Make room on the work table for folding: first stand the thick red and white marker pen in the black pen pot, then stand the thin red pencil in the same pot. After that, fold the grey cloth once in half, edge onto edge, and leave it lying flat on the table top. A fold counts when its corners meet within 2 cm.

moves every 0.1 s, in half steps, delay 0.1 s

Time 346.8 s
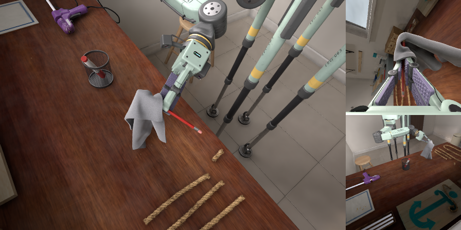C557 R505590314458533415483589543006e487576445

R472478487483496477500
R470480485483498477500
R472482485483498479500e502552510
R472480487485496479500e505562507
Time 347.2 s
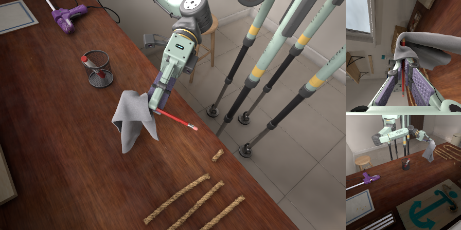C557 R498586311465529411498595532006e488584449

R469480489485496479500
R469480489483496479500
R469480489483498477500
R469480489485498477500
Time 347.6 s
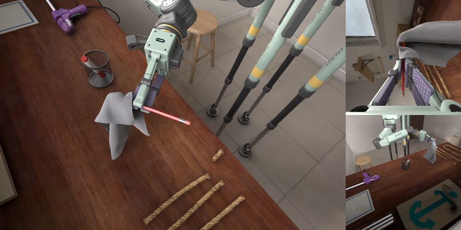C557 R492582309472524407513597520006e489593450

R472480487483496479500e504518501
R472482487483496479500
R469484489485498479500
R467484489485496479500
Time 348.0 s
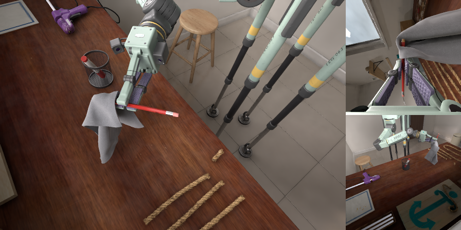C557 R485578306478517404529595510006e490597450

R469482489483496479500
R469484491483498479500e503516496
R469486491483498479500
R467486491485496479500
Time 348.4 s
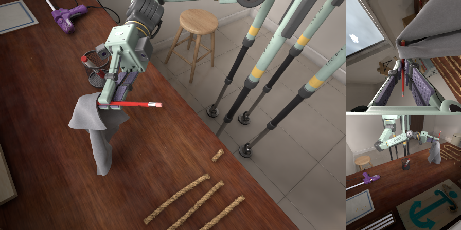C557 R478574303482508402544590499006e490600448

R471488493487496480500
R473488494489498482500
R481490495490500488500
R486494498493500493500
